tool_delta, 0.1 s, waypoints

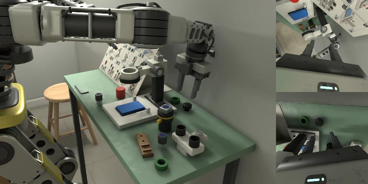R 165 390 789, -13 99 5, 69 13 -71, 50. L -70 253 946, 66 41 -63, 72 -57 39, 50. Base. Camera 484, 0 44 90, 100 1 0

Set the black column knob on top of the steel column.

R522496526487504482500 L500500500500500500500 B500500500
